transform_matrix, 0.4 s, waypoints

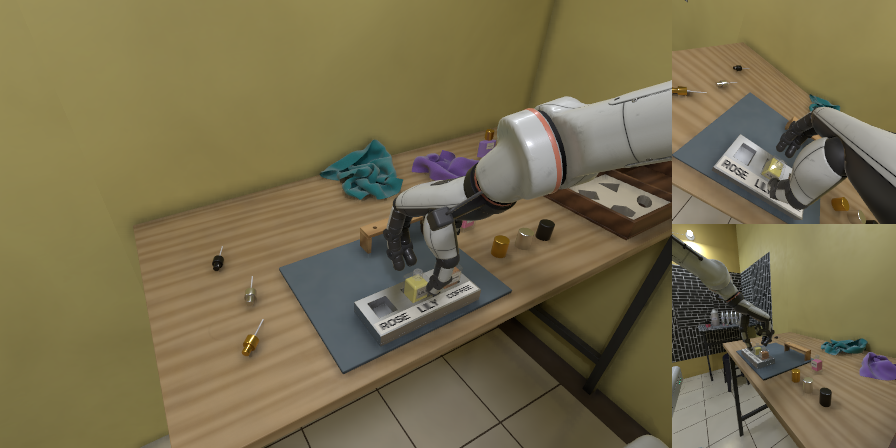R 489 40 84, 0 0 -100, 100 6 0, 50, tips 21 31 176, 34 102 178, 9 102 178, -14 57 93, -30 56 84. Camera 112 348 513, 75 -33 -58, -42 -91 -3
matrix: -0.056 0.998 0.002 0.489 0.998 0.056 0.004 0.040 0.004 0.002 -1.000 0.084; gripper: 0.050; thumb: 0.021 0.031 0.176; index: 0.034 0.102 0.178; middle: 0.009 0.102 0.178; ring: -0.014 0.057 0.093; little: -0.030 0.056 0.084

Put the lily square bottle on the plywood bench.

matrix: -0.056 0.998 -0.002 0.489 0.998 0.056 -0.005 0.039 -0.004 -0.002 -1.000 0.064; gripper: 0.048; thumb: 0.021 0.032 0.176; index: 0.034 0.101 0.178; middle: 0.009 0.101 0.178; ring: -0.014 0.057 0.094; little: -0.030 0.056 0.085
